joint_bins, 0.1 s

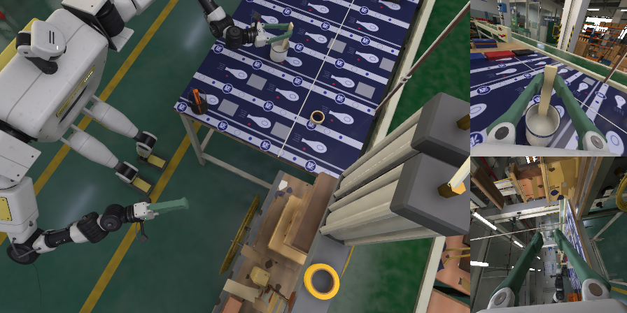R joints 44 43 -27 124 -9 -17 -43, 633 -157 185, 79 61 0, 0 0 -100, 26. L joints 126 78 -133 103 35 -65 -91, 656 725 164, 74 66 -12, 67 -74 0, 24. Torso joints 411. Camera 890 -232 1223, -16 29 -95, 89 45 -1

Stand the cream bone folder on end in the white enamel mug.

128 128 128 128 128 128 128 53 121 127 133 126 131 129 127 1 128
